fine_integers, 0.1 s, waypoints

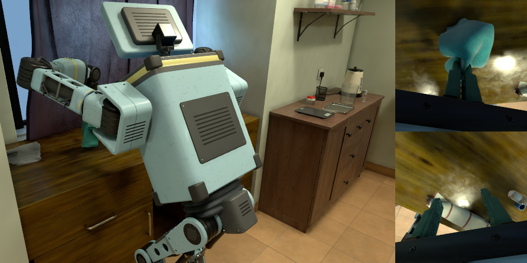R 457 -144 930, 17 0 -99, 70 -70 12, 60. L 536 90 939, 11 -3 -99, -29 -96 0, 4. Base. Camera -731 745 1399, 63 -69 -36, -73 -69 4
45710,-14394,93037,28292,11776,2384,6010,53583,8967,93903,30845,-4628,1833,371,0,0,0

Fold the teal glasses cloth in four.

45701,-14418,93081,28213,11879,2346,6009,50481,8490,95611,30911,-4160,2073,377,-2,11,3
